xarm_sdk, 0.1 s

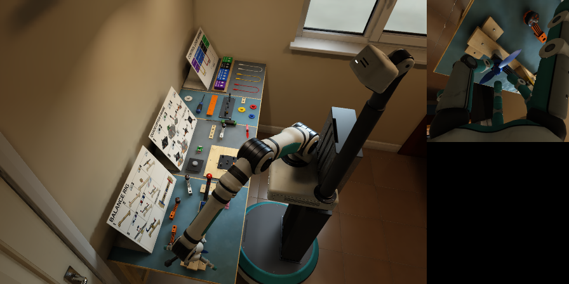R 442 437 129, -1 -35 -94, -17 -92 34, 39, tips 0 -27 147, 111 -36 131, 16 22 146, -16 23 147, -113 -37 129. Base. Camera 279 887 1378, 12 -64 -76, -98 -19 1
arm.set_servo_cartesian([442.3, 437.5, 128.7, 159.8, -3.1, -9.6])
arm.set_gripper_position(211)
arm.move_thumb(0.0, -27.2, 146.9)
arm.move_index(111.4, -36.3, 130.5)
arm.move_middle(16.0, 22.4, 146.4)
arm.move_ring(-16.5, 22.7, 146.7)
arm.move_little(-112.9, -36.8, 129.1)
base.move(0.0, 0.0, 0.0)

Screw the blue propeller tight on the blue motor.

arm.set_servo_cartesian([442.3, 439.2, 130.7, 159.8, -3.1, -9.6])
arm.move_index(113.8, -36.9, 128.2)
arm.move_middle(16.2, 22.4, 146.3)
arm.move_ring(-16.3, 22.8, 146.8)
arm.move_little(-112.1, -36.0, 129.6)
